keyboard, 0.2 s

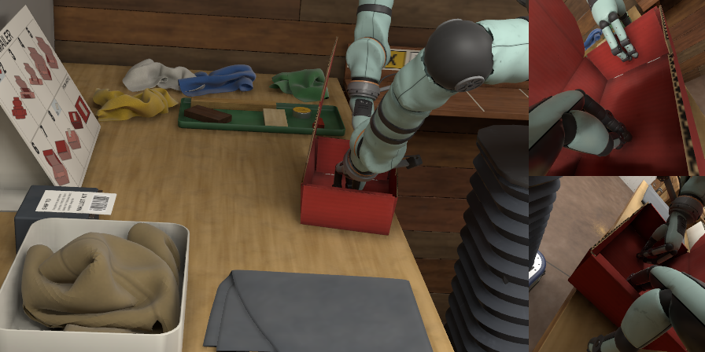R 238 604 1519, 2 99 14, -17 14 -97, 54, tips 13 4 104, 17 71 105, 4 71 105. L 201 632 1350, 8 99 15, 44 10 -89, 0, tips 11 -42 102, 17 -38 104, 3 -39 102. Base. Camera 645, 3 40 92, 100 -7 0

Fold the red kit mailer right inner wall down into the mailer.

R> x14 index 0 3 0 middle 0 3 1
